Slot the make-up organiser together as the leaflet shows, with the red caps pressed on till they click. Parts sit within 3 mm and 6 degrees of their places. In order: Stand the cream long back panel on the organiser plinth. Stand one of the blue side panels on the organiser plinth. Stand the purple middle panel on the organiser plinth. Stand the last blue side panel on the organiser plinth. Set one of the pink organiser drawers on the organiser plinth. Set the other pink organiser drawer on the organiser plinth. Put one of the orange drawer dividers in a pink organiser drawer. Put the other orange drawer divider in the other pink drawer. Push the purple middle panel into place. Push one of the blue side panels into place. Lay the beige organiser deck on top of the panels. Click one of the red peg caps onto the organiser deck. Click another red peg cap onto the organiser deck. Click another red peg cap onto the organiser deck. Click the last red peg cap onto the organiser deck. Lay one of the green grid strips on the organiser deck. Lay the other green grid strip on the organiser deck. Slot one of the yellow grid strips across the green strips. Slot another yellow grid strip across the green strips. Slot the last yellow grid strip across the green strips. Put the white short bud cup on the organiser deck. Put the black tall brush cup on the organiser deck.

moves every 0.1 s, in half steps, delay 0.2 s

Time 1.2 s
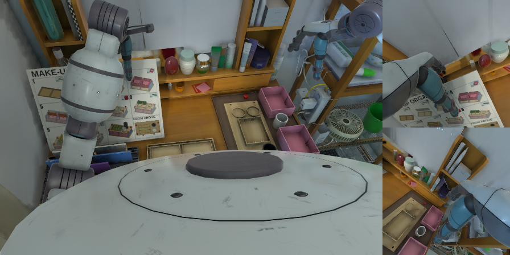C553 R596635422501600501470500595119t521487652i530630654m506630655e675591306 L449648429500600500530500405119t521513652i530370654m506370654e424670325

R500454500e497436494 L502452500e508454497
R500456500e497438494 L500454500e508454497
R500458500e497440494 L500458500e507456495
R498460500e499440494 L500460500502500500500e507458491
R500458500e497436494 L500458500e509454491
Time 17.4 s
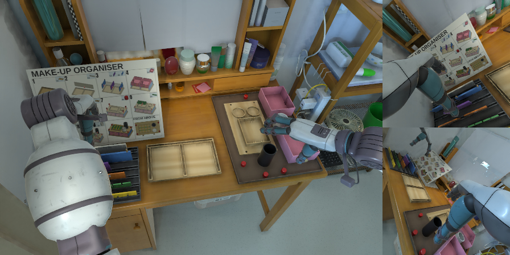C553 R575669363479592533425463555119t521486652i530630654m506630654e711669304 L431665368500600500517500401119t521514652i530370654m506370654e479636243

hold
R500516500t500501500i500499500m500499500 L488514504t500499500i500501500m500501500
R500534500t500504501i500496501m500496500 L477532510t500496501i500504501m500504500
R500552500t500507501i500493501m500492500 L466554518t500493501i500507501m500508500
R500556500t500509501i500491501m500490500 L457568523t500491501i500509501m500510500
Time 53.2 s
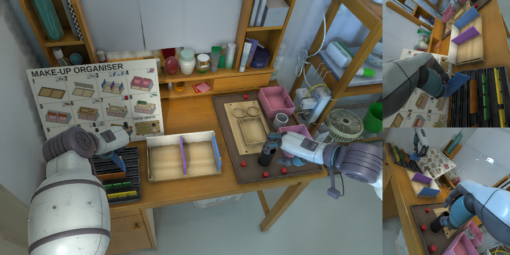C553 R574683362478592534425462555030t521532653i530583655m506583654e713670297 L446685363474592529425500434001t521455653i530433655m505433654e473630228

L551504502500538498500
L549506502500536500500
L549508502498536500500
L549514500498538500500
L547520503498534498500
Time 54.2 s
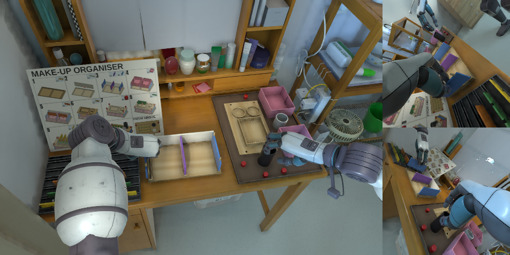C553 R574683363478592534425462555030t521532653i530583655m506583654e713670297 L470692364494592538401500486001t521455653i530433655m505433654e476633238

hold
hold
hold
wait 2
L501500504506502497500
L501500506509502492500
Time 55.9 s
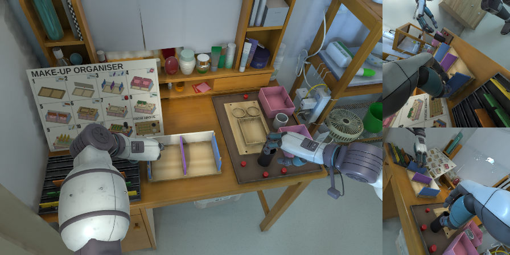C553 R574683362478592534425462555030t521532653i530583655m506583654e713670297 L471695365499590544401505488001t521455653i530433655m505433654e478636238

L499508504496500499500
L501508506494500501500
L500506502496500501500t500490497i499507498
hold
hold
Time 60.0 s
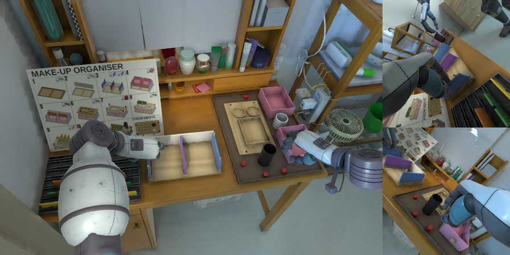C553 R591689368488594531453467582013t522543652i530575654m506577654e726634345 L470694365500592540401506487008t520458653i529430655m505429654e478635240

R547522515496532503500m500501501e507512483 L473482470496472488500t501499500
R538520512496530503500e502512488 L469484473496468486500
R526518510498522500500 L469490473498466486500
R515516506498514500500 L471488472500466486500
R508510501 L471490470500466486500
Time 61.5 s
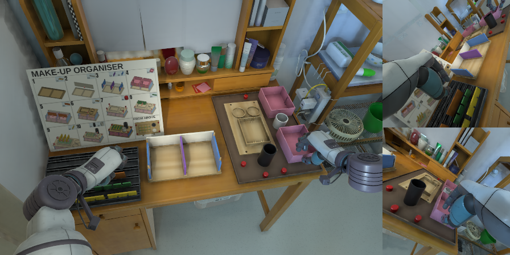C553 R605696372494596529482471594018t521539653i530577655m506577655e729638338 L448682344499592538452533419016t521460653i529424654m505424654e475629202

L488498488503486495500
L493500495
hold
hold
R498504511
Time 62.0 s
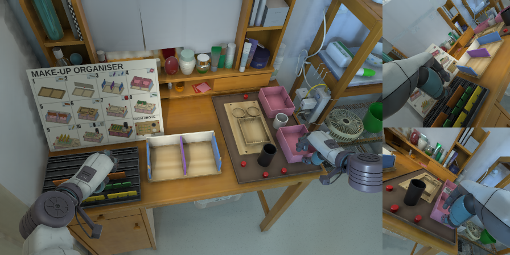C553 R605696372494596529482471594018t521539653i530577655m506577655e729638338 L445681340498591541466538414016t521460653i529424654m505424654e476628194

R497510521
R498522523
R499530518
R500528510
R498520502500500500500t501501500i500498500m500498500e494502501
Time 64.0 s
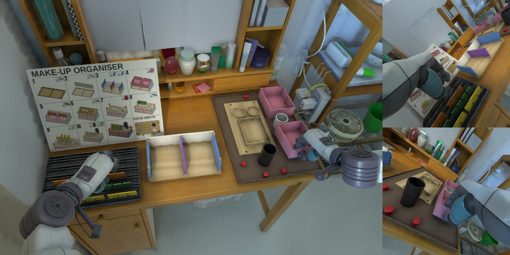C553 R604697377494596529482471594000t522546652i529565654m505566654e728639339 L445681340498591541465538414016t521460653i529424654m505424654e476628194

R431426485e426520528
R412436482e405528528
R405452479e393534525
R399462480502502500500e386534521
R399472478e383530515
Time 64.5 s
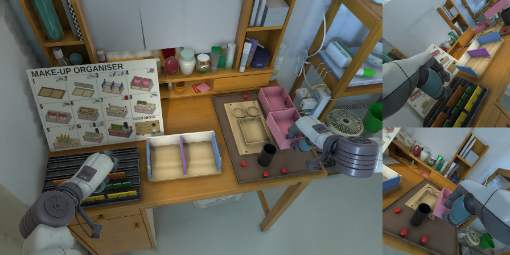C553 R587678373495596528483471594000t522546652i530564654m506566654e713641346 L445682340498591541465537414016t521460653i529424654m505424654e476628194

R395476477e382524509
R395482475e381522505
R395484477e383516501
R397490476e386512494
R395492477500502502500e389508490
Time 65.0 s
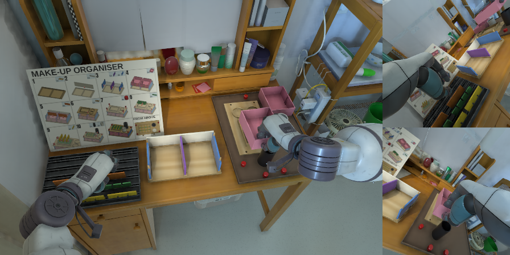C553 R560671367495596529484471594000t522546652i530564654m506566654e682648349 L445681340497591541465537414016t521460653i529424654m505424654e476628194

R395496475e390504485
R395498477e392502483
R395500477e396498480
R395504477e399496476
R397506476e400490472
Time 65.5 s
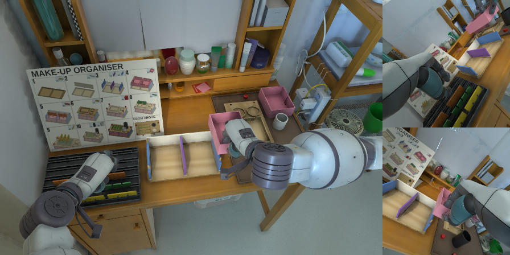C553 R532670361496596529485471595000t522546652i530564654m506566654e652650346 L445682340497591541465537414016t521460653i529424654m505424654e476628194

R397508476502502502500e403488467
R397510474t502514496m500494497e401472479
R395514475500500502500e401446500
R397518478e403426512
R408520481e411432500
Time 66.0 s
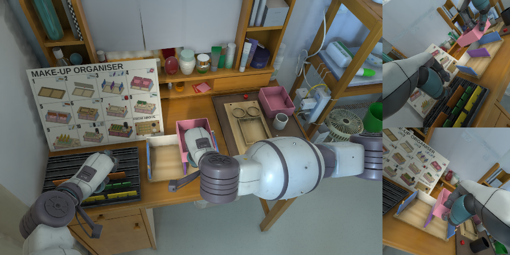C553 R501673353496596529486471595000t522546653i530564654m506565654e619643340 L445682340498591541465537414016t521460653i529424654m505424654e476628194

R422524482e427462477
R443524487498500502500e451488471
R466522491
R488512498
hold
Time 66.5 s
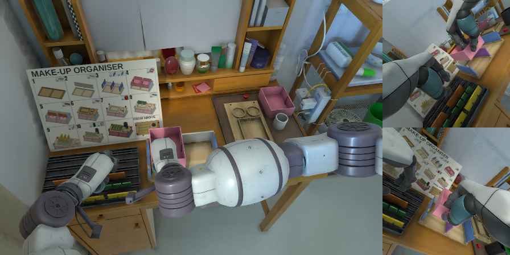C553 R483678349496596529486471595000t522546653i530564654m506565654e603634336 L445682340498591541465537414016t521460653i529424654m505424654e476628194

hold
hold
R500502500
hold
hold
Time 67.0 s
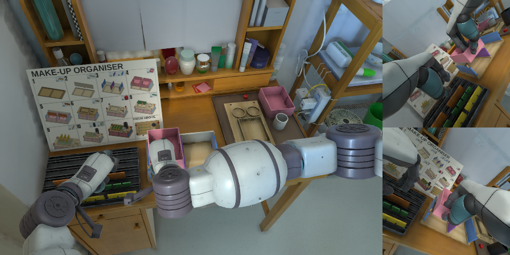C553 R482679349495596529486471595000t522546653i530564654m506565654e602634335 L445681340498591541465537414016t521460653i529424654m505424654e476628194

hold
R500506502502500500500
R501514506504500499500
R501518506504502497500
R501518506504502497500
R499520506504500499500
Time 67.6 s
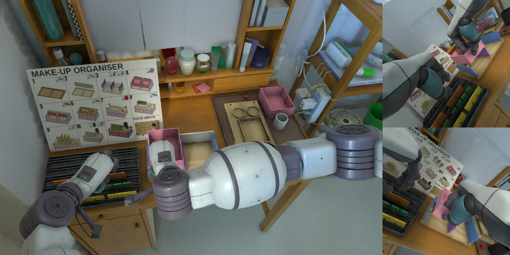C553 R483681350496595530486469594000t522546653i530564654m506565654e602634335 L445682340498591541465537414016t521460653i529424654m505424654e476628194

R501526506504500499500m501494496
R501536504
R502548502e500510488
R502552500e500510488
R500550500
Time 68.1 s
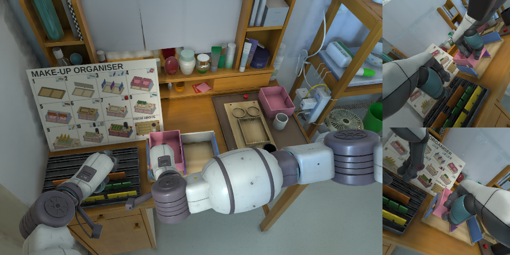C553 R483690352497595533487467594000t522546653i530564654m506565653e601637332 L445681340498591541465537414016t521460653i529424654m505424654e476628194

R500544498
R500532498
R500514500
hold
hold
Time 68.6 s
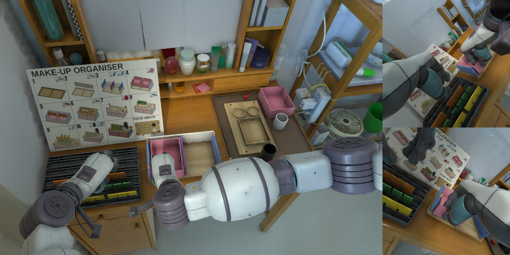C553 R482700352497594533487467594000t522546653i530564654m506565653e601639328 L445681340498591541465537414016t521460653i529424654m505424654e476628194

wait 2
R502502500502500502500
R502504500507500503500
R504504499507498505500
R504504501507498505500
hold
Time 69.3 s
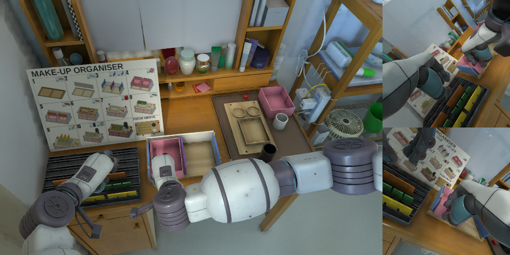C553 R482700351496594535487465593000t522546653i530564654m506565653e602640328 L445682340498591541465537414016t521460653i529424654m505424654e476628194

hold
R502506502502500500500
R502512502
R502514502
R503516504496500499500
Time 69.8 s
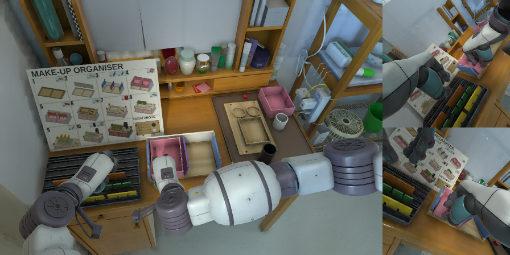C553 R482700352494593537487462592000t522546653i530565654m506565653e602640328 L445681340498591541465538414016t521460653i529424654m505424654e476628194

R501516508491500497500
R500514512489500498500
R500512510489500498500
R500510510492500499500
R501508508496500499500e499494506
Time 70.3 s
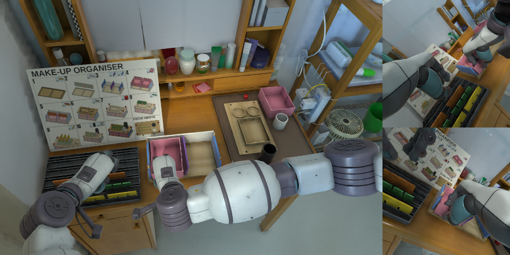C553 R482702352494594533486467593000t523546653i530565654m506565653e602641328 L445682340498591541465537414016t521460653i529424654m505424654e476628194

R501504504
hold
hold
hold
R502498500
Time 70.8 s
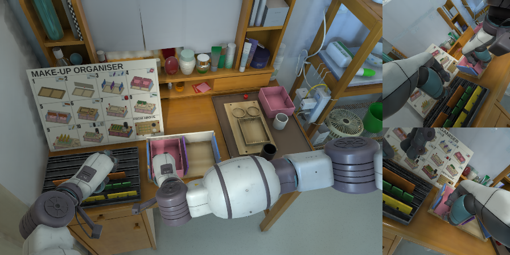C553 R482703353495596529486470595000t522546653i530564654m506565653e602640329 L445681340498591541465537414016t521460653i529424654m505424654e476628194

R501494496498500500500
R501490492498498500500
R500488490498498498500
R501492492
hold
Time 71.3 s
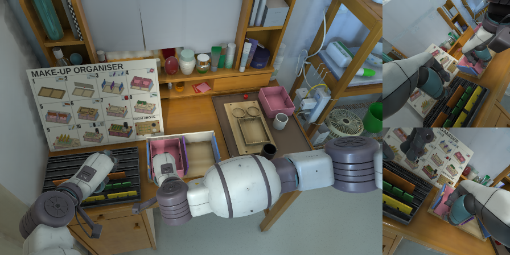C553 R483702352495596528485472595000t522546653i530564654m506565653e603640330 L445681340498591541465538414016t521460653i529424654m505424654e476628194

hold
hold
hold
R500498500504500501500
R500496500508498501500
R498498502508498501500
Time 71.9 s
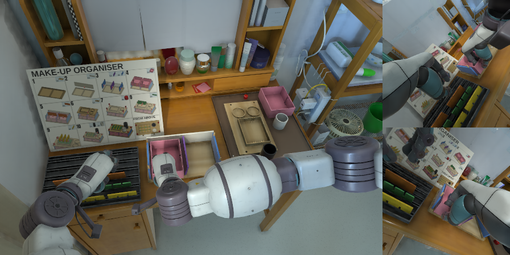C553 R483701351495596527485472595000t522546653i530564654m506565653e603640330 L445681340498591541465537414016t521460653i529424654m505424654e476628194

R498498502508500501500
Rt500513496i499489495m500495498
R500500500
R500504500
R500508500
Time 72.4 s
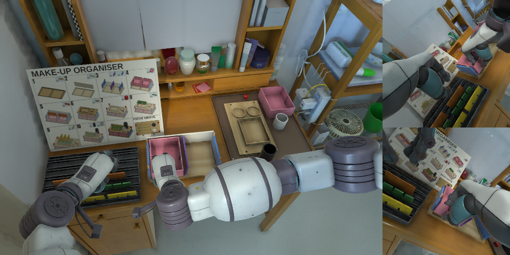C553 R482700352495594533485466593000t522546653i530564654m506565653e603640329 L445681340498591541465537414016t521460653i529424654m505424654e476628194

R500510500
R500510502498500500500
R501506504494500499500
R499504506489500498500
R499502506488500500500
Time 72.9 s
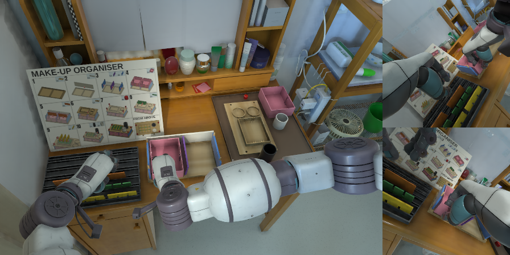C553 R482702352495595532485468593000t522546653i529564654m506565654e603640329 L445681340498591541465537414016t521460653i529424654m505424654e476628194

R499502506490500500500
R501502504
hold
hold
Le493490497
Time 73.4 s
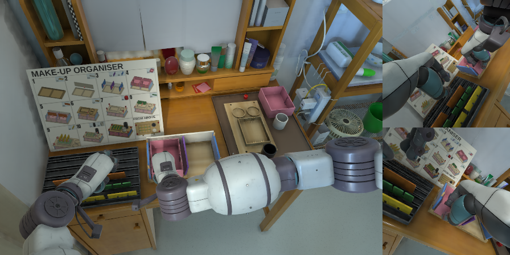C553 R482703353496597525484475596000t522546653i529564654m506565653e603640329 L445681340498591541465537414016t521460653i529424654m505424654e476628194

Le479468495
Le469446495
Le465438498
R500502500 Le467440499
L502502500e472446503
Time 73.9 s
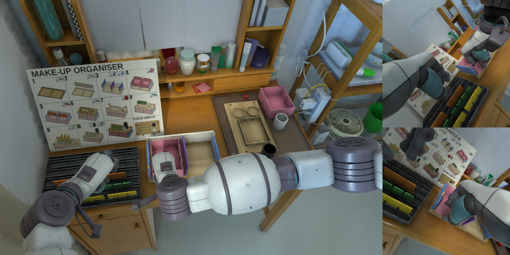C553 R482703353496597525484475596000t522546653i529564654m506565653e603640330 L445681340497591541465537414016t521460653i529424654m505424654e470618193

Le474448504
Le477452508
Le481456507
Le483462507
hold
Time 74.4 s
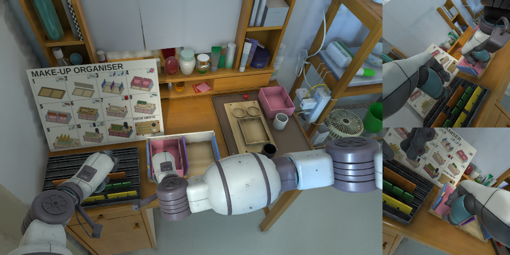C553 R482703353496597525484475596000t522546653i529564654m506565653e603640329 L445681340497591541465537414016t521460653i529424654m505424654e465607194

L500504498
hold
L500500500
hold
hold
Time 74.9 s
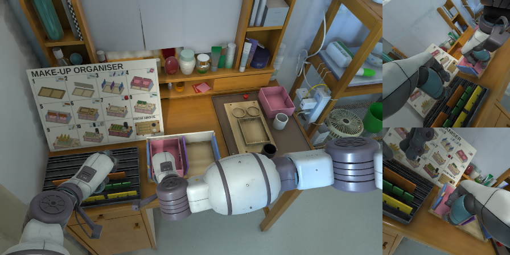C553 R482703353496597525484475596000t522546653i529564654m506565653e603640330 L445682340498591541465537414016t521460653i529424654m505424654e463603195

hold
R500502498t500509497i500492497m500497498
R500500498t500503499i500498499m500499499
Rt500499500i500501500m500501500
R500498500
Rt500499500m500501500
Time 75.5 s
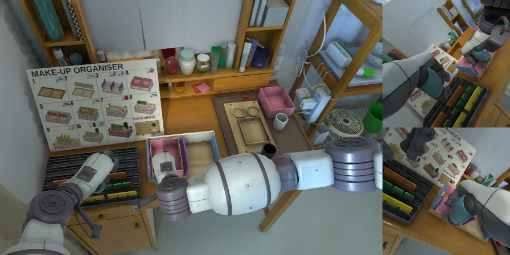C553 R482703353496597525484475596000t522546653i529565654m506566654e603640330 L445681340498591541465537414016t521460653i529424654m505424654e463603195

R500496500t500499500i500501500e499492504
R500492500t500497500i500503500m500503500
R500476500t500494500i500509500m500507500
R500460500t500495500i500508500m500507500
R498444502t500498500
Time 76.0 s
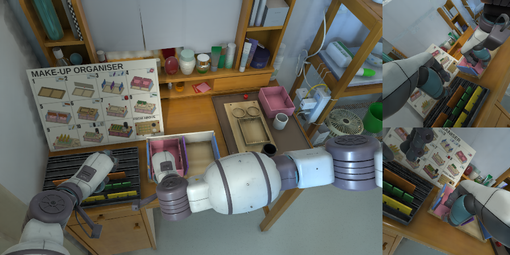C553 R482702353496597525484475595005t522542653i529568654m506568654e603639330 L445681340498591541465538414016t521460653i529424654m505424654e463603195

R505436503t500499501i500503501m500504501e504480526
R522436513i500502501m500503501e521480539
R543438527e537470563
R568456544t500501500e559470576
R584474553498500498500m500501500e579482572
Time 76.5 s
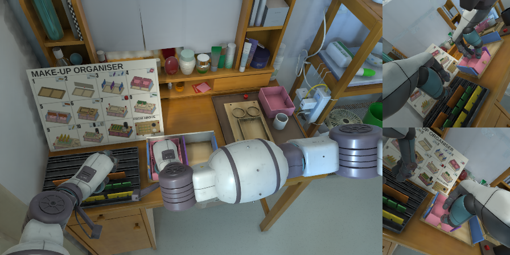C553 R487685355495597525484474595018t522538654i529576655m506576655e608634340 L445681340498591541465538414016t521460653i529424654m505424654e463603195

R592490558e589496561
R594496558e593502552
R594500556e594500545
R592504556e596498541
R592506558e595498535
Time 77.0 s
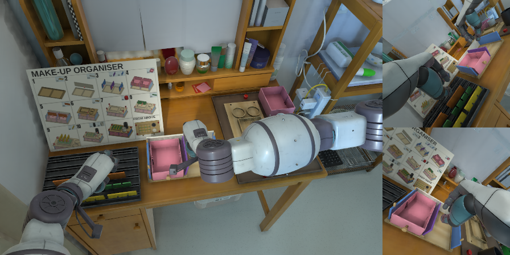C553 R510681370495597524484475595017t522539654i529577655m506577655e631632356 L445681340498591541465538414016t521460653i529424654m505424654e463603195

R592508558e599510522
R592508556e600510516
R592510556e598500517
R590510556e596490519
R592512556498500498500e596486515
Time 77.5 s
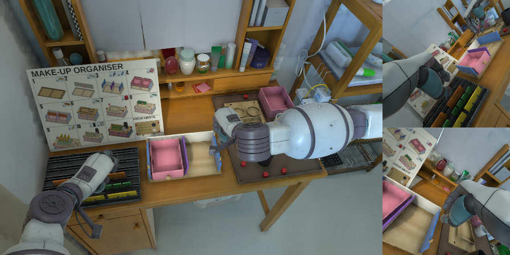C553 R535682385495597524484475596017t522539654i529577655m506577655e657633363 L445681340498591541465538414016t521460653i529424654m505424654e463603195

R592514554e597486511
R592512556e595482509
R592516556e594482505
R592514556e591480501
R590512556e589476498
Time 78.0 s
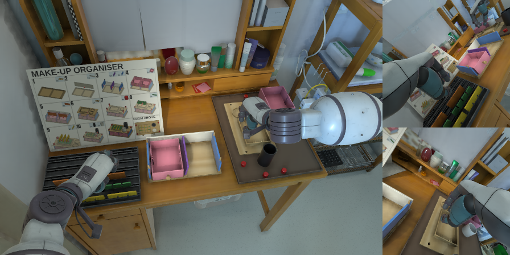C553 R557686398496597523484476596017t522539654i529577655m506577655e677630365 L445682340498591541465538414016t521460653i529424654m505424654e463603195

R592514554e586476496
R592514554e584474492
R592516556498500500500e582474491
R590514558e577472488
R590518554e573476486
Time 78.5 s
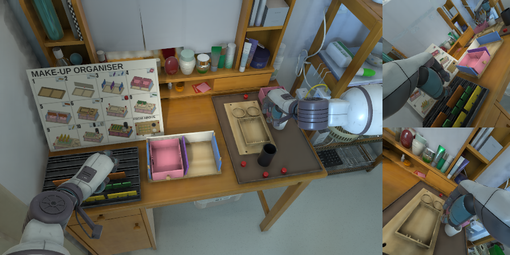C553 R581690413496597523483477596017t522539654i529577655m506577655e700624365 L445681340498591541465538414016t521460653i529424654m505424654e463603195

R583516549e563476486
R571518541e553480487
R552516532
R531516519
R514508510
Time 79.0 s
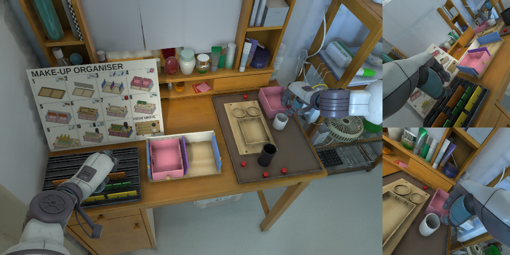C553 R602694426496597522483477596017t522539654i529577655m506577655e718617362 L445681340498591541465538414016t521460653i529424654m505424654e463603195

hold
hold
hold
R498508498
R496516499
R496520499
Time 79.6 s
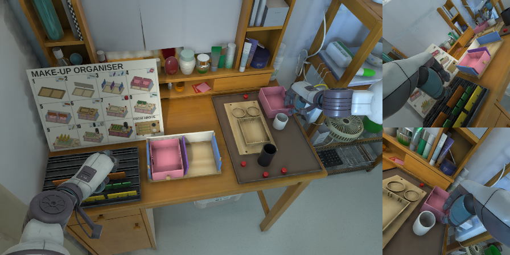C553 R605696428496597522484477596017t522539654i529577655m506577655e720617360 L445681340498591541465538414016t521460653i529424654m505424654e463603195

R498518500t500503500i500497500m500498500
R500514500t500507500i500494500m500495500
Ri500493500m500495500
Rt500506500i500493500m500495500
Rt500506500i500493500m500495500
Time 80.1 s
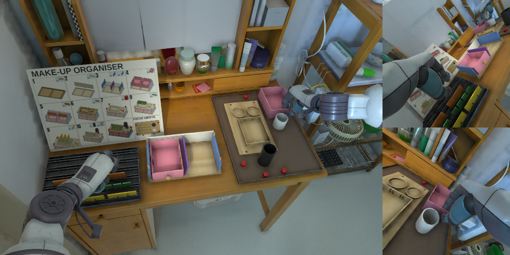C553 R604700428496597522484477596010t522543654i529573655m506574655e719619360 L445681340498591541465537414016t521460653i529424654m505424654e463603195

R500502500t500506499i500497499m500495500
Rt500501499m500494500
Rt500506498i500494498m500499499
Rt501512496i500489497m500497498
R500496500t502519494i500486496m501496497 Lt500501500i500499500m500499500
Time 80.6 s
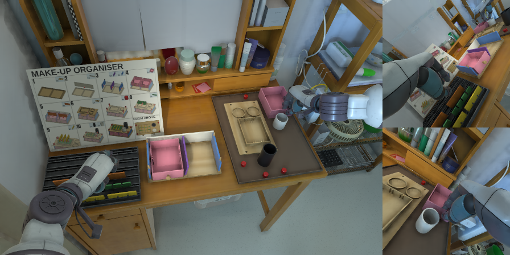C553 R604700428496597522484477596000t522548653i530568655m506568655e719619360 L445681340498591541465538414016t521460653i529424654m505424654e463603195

R500480500t502520493i499485494m501495497
R498458498e506478509
R482436491e500472514
R465426481500496500500m500494497e493476517
R455440473500482500500
